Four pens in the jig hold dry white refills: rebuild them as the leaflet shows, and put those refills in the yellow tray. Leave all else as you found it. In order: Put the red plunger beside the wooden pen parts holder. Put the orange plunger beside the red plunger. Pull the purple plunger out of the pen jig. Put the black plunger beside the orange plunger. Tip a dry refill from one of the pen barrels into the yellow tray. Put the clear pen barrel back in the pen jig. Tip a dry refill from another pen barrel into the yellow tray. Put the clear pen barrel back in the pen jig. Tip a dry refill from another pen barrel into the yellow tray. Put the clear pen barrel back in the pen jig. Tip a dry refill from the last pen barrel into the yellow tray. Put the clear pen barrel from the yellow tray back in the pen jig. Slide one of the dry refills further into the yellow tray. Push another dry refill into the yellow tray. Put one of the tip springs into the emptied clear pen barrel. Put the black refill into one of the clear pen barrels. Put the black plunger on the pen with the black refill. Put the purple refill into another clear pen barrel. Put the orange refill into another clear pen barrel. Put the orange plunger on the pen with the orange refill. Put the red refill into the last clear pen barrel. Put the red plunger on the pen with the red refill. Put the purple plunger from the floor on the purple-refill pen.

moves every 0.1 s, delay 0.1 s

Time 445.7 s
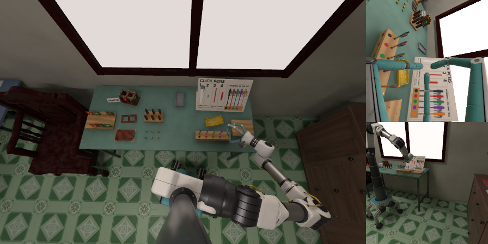C568 R575761346429533562533437571021t500483668i514508668m485508668e638693223 E517569

R499501501501482483500
R499500501501482483500
R498501501501482482500
R498500501500483482500
R498501501500483482500
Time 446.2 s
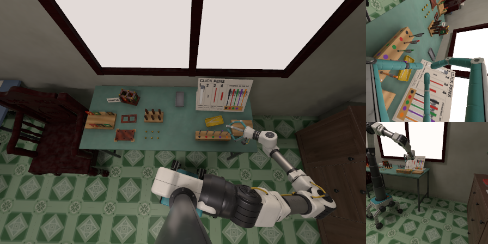C569 R575763345426551545498432574021t500483668i514508668m485508668e641687233 E517569

R498500501500483483500
R498500501500483483500
R498500501500483483500
R497500501501483482500
R497501501501483482500
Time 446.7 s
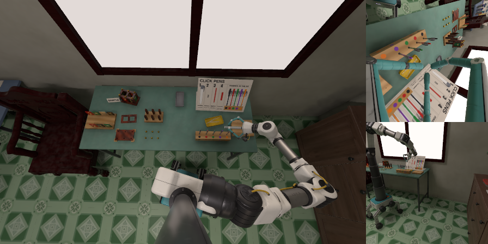C569 R575765345433569528463437568021t500483668i514508668m485508668e642683243 E517569

R496500501501483482500
R496501501500483483500
R496500501500483483500
R496501500500483483500
R495501500501483482500
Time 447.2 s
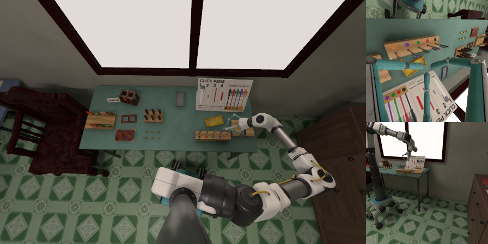C569 R575767344447584514433449554021t500483668i514508668m485508668e641680254 E517569

R495501500501483482500
R495501500501483482500
R496501500500483483500
R495502499500483483500
R495502499501483483500
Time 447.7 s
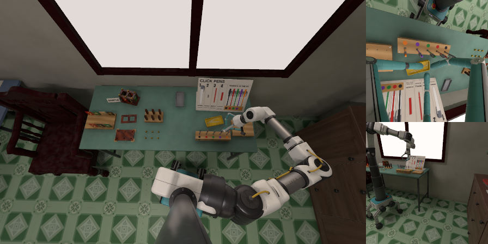C569 R575769344468595504411468534021t500483668i514508668m485508668e639677265 E517569

R495502499501484482500
R495502499501484483500
R495502499501485484500
R496502499501488487500
R497500499500491490500
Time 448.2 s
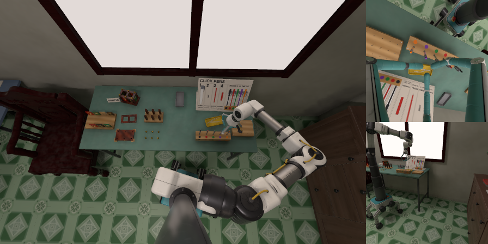C569 R576771343491600500401491511021t500483668i514508668m485508668e635675276 E517569

R498500499500495494500
hold
hold
hold
hold
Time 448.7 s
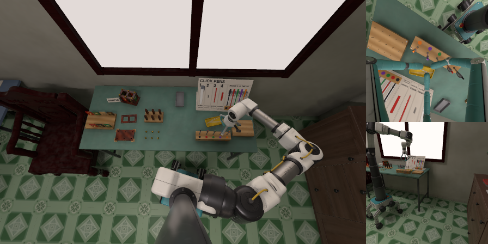C569 R576771343500600500400500503021t500483668i514508668m485508668e633674280 E517569

hold
R498498499
R498498498
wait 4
Rt500491510i507504510m493504510
Rt500466527i528516527m472516527
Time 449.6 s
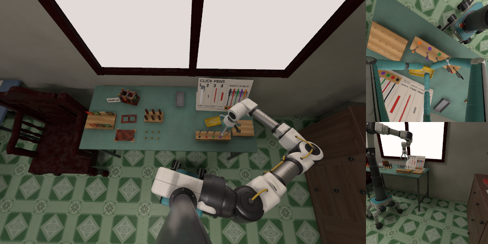C569 R576771343500600500400500503021t500483668i515509668m485508668e633674279 E517569

Rt500440530i552530530m448530530
Rt500441518i557533518m444533518
Ri536521504m464521504
Rt500483499i515509499m485509499
hold
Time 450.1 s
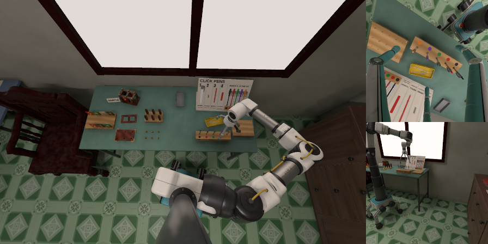C569 R576771343500600500400500503173t500410701i581547700m419547700e633674279 E517569

Rt500496499
Rt500502500i498498500m502499500
Rt500508500i493496500m507496500
Rt500511500i490494500m510494500
Rt500510499i491495499m509495499
Rt500510499i491495499m509495499
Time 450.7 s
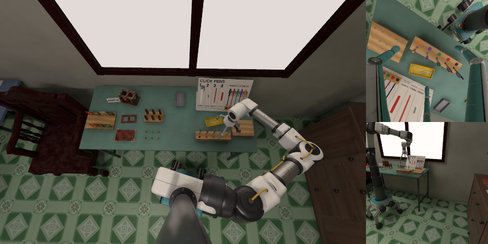C569 R576771343500600500400500503162t500413700i576544700m424544700e633674279 E517569

Rt500511500i491495500m510494500
Rt500513500i490494500m511494500
Rt500513500i489494500m511494500
Rt500512500i490494500m510494500
Rt500512500i490494500m511494500
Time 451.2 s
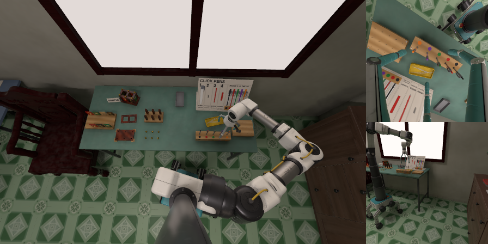C569 R576771343500600500400500503124t500432699i560535699m441534699e633674279 E517569

Rt500512500i489494500m511494500
Rt500512500i490494500m510494500
Rt500512500i490494500m510494500
Rt500512500i490494500m510494500
Rt500512500i490494500m510494500
